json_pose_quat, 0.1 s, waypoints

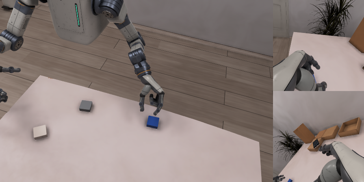R 467 -28 204, -27 93 -24, 96 27 -1, 96, tips 15 -12 123, 21 106 124, 4 106 125, -13 107 122, -28 104 102. L 334 451 99, 77 2 -64, 2 -100 0, 23, tips 15 -21 124, 15 -73 125, 6 -44 74, -10 -40 66, -21 -39 59. Camera 838 511 782, -64 -15 -75, -31 95 7
{"right": {"position": [0.467, -0.028, 0.204], "rotation": [0.495, -0.477, -0.626, -0.369], "gripper": 0.096, "thumb": [0.015, -0.012, 0.123], "index": [0.021, 0.106, 0.124], "middle": [0.004, 0.106, 0.125], "ring": [-0.013, 0.107, 0.122], "little": [-0.028, 0.104, 0.102]}, "left": {"position": [0.334, 0.451, 0.099], "rotation": [0.005, -0.905, -0.008, -0.425], "gripper": 0.023, "thumb": [0.015, -0.021, 0.124], "index": [0.015, -0.073, 0.125], "middle": [0.006, -0.044, 0.074], "ring": [-0.010, -0.040, 0.066], "little": [-0.021, -0.039, 0.059]}}

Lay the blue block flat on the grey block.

{"left": {"position": [0.290, 0.468, 0.075], "rotation": [0.023, -0.894, -0.039, -0.446], "gripper": 0.049, "thumb": [0.015, -0.003, 0.124], "index": [0.015, -0.091, 0.125], "little": [-0.021, -0.039, 0.060]}}
